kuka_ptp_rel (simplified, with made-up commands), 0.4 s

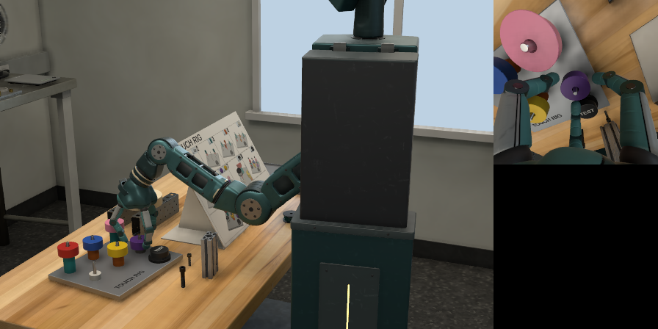R joints -85 41 80 13 -83 162, 106 560 53, 0 0 -100, 27 -96 0, 60, tips 0 -39 152, 33 19 152, -33 19 153. Torso joints 576. Base. Camera -1412 -120 780, 92 24 -31, 25 -97 -1

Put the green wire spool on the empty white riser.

PTP_REL {A1 0.87, A2 -5.09, A3 20.54, A4 3.34, A5 -11.53, A6 -0.90}
GRIP(60.3)
